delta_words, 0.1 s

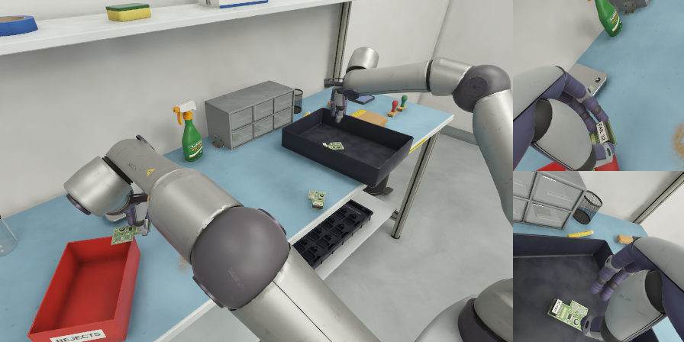R 276 454 971, 1 100 5, 2 -5 100, 30, tips 16 28 137, 25 74 138, 6 75 138, -14 76 134. L -267 496 494, -1 100 6, 28 6 -96, 24, tips 16 -31 136, 24 -73 138, 6 -70 137, -13 -66 134. Camera 616, -1 58 82, 100 1 0

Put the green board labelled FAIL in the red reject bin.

R right 0 close 1t500500499i500500500m500500500r500500500 L left 38 near 39 cw 3 close 15t502484496i499513496m500504499r500500500
